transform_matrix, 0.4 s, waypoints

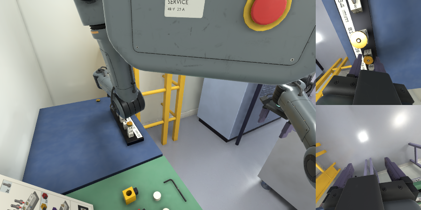R 300 -341 149, 0 0 -100, -87 -50 0, 94. L 364 411 79, 0 0 -100, -33 95 0, 38. Base. Camera -324 13 538, 84 20 -50, 25 -97 3
right matrix: 0.500 -0.866 0.001 0.300 -0.866 -0.500 0.001 -0.341 -0.001 -0.001 -1.000 0.149; gripper: 0.094
left matrix: -0.945 -0.326 0.000 0.364 -0.326 0.945 -0.001 0.411 0.000 -0.001 -1.000 0.079; gripper: 0.038
base: 0.000 0.000 0.000

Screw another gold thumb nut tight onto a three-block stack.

right matrix: 0.500 -0.866 0.001 0.300 -0.866 -0.500 0.001 -0.341 0.000 -0.001 -1.000 0.149
left matrix: -0.430 -0.903 0.000 0.363 -0.903 0.430 -0.002 0.411 0.002 -0.001 -1.000 0.079
